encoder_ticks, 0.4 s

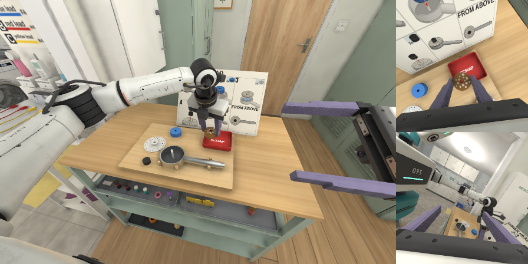R joints 31 36 -4 115 -57 78 -60, 380 -88 296, -7 100 -7, 94 9 34, 128. L joints 89 26 -81 84 -105 85 44, 591 104 101, 30 -7 -95, -23 -97 0, 52. Torso joints 305. Camera 151 25 464, 73 22 -64, 29 -96 0
2400,2458,2007,3356,1395,2940,1363,128,3055,2347,1127,3001,858,3018,2547,52,305

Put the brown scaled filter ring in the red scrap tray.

2400,2458,2007,3356,1396,2940,1363,128,3009,2273,1103,2887,823,2942,2483,41,305
